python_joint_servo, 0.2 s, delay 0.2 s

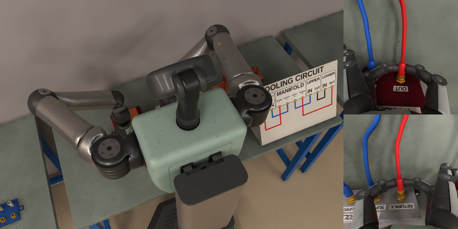R joints 90 12 -123 112 -59 -13 97, 376 -43 31, 1 0 -100, 0 100 0, 8, tips 0 -16 128, 23 89 140, 0 10 130, -23 88 140. L joints 89 34 -124 119 -59 -17 81, 386 163 30, 1 0 -100, 0 100 0, 8, tips 0 16 128, 23 -98 133, 0 -10 129, -23 -98 133. Torso joints 851. Base. Camera -386 194 1372, 52 -17 -84, -37 -93 -4
right.servo_j([1.566, 0.208, -2.142, 1.962, -1.034, -0.227, 1.696])
right.gripper.move(0.008)
right.move_thumb(0.000, -0.016, 0.128)
right.move_index(0.023, 0.089, 0.140)
right.move_middle(0.000, 0.010, 0.130)
right.move_ring(-0.023, 0.088, 0.140)
left.servo_j([1.561, 0.585, -2.166, 2.075, -1.030, -0.296, 1.413])
left.gripper.move(0.008)
left.move_thumb(0.000, 0.016, 0.128)
left.move_index(0.023, -0.098, 0.133)
left.move_middle(0.000, -0.010, 0.129)
left.move_ring(-0.023, -0.098, 0.133)
torso.move(0.851)
base.move(0.000, 0.000, 0.000)

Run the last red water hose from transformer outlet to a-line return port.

right.servo_j([1.568, 0.208, -2.139, 1.939, -1.033, -0.213, 1.677])
right.gripper.move(0.000)
right.move_thumb(0.000, -0.003, 0.121)
right.move_middle(0.000, -0.009, 0.118)
right.move_ring(-0.023, 0.089, 0.140)
left.servo_j([1.559, 0.584, -2.167, 2.076, -1.029, -0.297, 1.413])
left.gripper.move(0.000)
left.move_thumb(0.000, 0.003, 0.121)
left.move_index(0.023, -0.099, 0.133)
left.move_middle(0.000, 0.009, 0.117)
